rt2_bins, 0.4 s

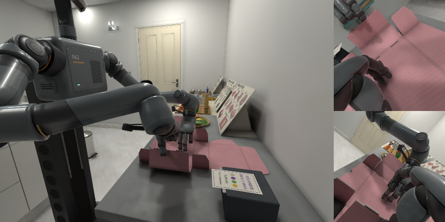R 519 -139 106, 0 30 -96, 1 96 30, 34, tips 16 11 110, 27 80 111, 6 44 75, -13 40 67. L 560 45 18, 1 0 -100, 1 100 1, 73, tips 16 -3 124, 28 -93 124, 6 -91 124, -13 -40 66. Base. Camera 637 -622 362, -23 94 -25, 97 23 -2

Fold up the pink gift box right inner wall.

0 125 184 134 83 129 128 146 128 125 131 127 129 128 128 128 128 128 128 128 128 128 128 128 128 128 51 128 128 128 128 128 128 128 128 128 128 128 128 128 128 128
